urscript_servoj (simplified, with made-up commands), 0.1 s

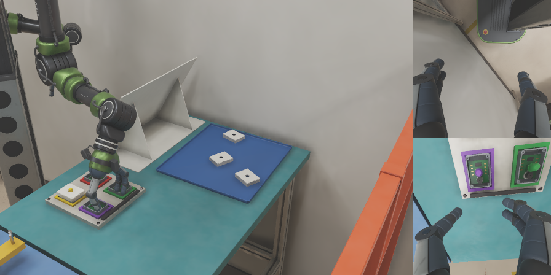R joints 68 -11 102 -38 -80 -103, 145 -550 943, 1 0 -100, 78 63 1, 72, tips 0 -45 145, 12 44 146, -12 44 146. L joints -4 -49 124 0 -108 -1, 99 219 945, 12 -1 -99, -99 9 -12, 126, tips 0 75 145, 12 -74 147, -12 -74 147. Torso joints 832. Base. Camera 75 -1545 1695, 29 81 -50, 94 -33 1
right: servoj([1.1802, -0.1922, 1.7835, -0.6616, -1.4022, -1.8025])
right: rq_move(109)
right: set_thumb([0.000, -0.045, 0.145])
right: set_index([0.012, 0.044, 0.146])
right: set_middle([-0.012, 0.044, 0.146])
left: servoj([-0.0744, -0.8580, 2.1684, -0.0062, -1.8847, -0.0136])
left: rq_move(0)
left: set_thumb([0.000, 0.075, 0.145])
left: set_index([0.012, -0.074, 0.147])
left: set_middle([-0.012, -0.074, 0.147])
set_torso([0.832])
set_base([0.000, 0.000, 0.0000])

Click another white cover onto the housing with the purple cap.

right: servoj([1.0696, 0.0029, 1.6008, -0.6700, -1.4785, -1.7212])
right: rq_move(108)
right: set_thumb([0.000, -0.045, 0.146])
left: servoj([-0.0758, -0.8576, 2.1679, -0.0060, -1.8847, -0.0120])
set_base([0.000, 0.000, 0.0002])
